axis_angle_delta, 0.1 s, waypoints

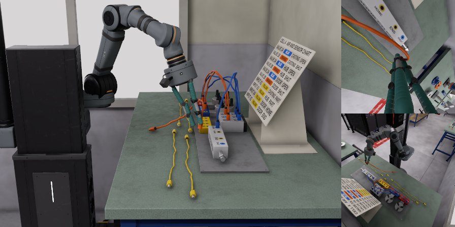R -179 -515 1001, -17 -33 -93, 7 -95 32, 18. Base. Camera -1540 -414 1444, 96 -1 -29, -1 -100 -1

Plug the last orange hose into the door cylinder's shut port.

position: 1.2 -4.5 -1.4; rotation: -0.64 -0.50 -0.58 14.7; gripper: 0.0
base: 0.0 0.0 0.0
